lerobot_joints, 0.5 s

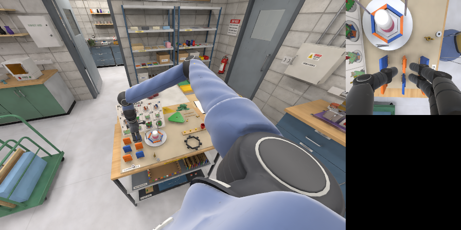R joints 93 39 -114 102 -68 -2 -3, 742 -237 1021, 0 0 -100, -90 43 0, 27, tips 0 -25 176, 15 24 178, -15 24 178. Torso joints 930. Base. Camera 122 -62 1754, 57 -50 -65, -66 -75 0
{"j1.pos": 93.2, "j2.pos": 39.5, "j3.pos": -114.3, "j4.pos": 102.1, "j5.pos": -67.9, "j6.pos": -2.3, "j7.pos": -3.0, "grip.pos": 17, "thumb_x.pos": 0.0, "thumb_y.pos": -25.2, "thumb_z.pos": 176.0, "index_x.pos": 15.2, "index_y.pos": 24.0, "index_z.pos": 177.8, "middle_x.pos": -15.2, "middle_y.pos": 23.6, "middle_z.pos": 177.7, "t1.pos": 929.8, "forward.pos": 0.0, "left.pos": 0.0, "turn_left.pos": 0.0}

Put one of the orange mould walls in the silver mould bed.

{"j1.pos": 90.4, "j2.pos": 38.1, "j3.pos": -114.6, "j4.pos": 100.3, "j5.pos": -66.0, "j6.pos": -4.1, "j7.pos": -4.2, "grip.pos": 18, "thumb_x.pos": 0.0, "thumb_y.pos": -26.3, "thumb_z.pos": 176.1, "index_x.pos": 15.2, "index_y.pos": 25.0, "index_z.pos": 178.0, "middle_x.pos": -15.2, "middle_y.pos": 24.4, "middle_z.pos": 177.9, "t1.pos": 929.8, "forward.pos": 0.1, "left.pos": -0.2, "turn_left.pos": 0.0}
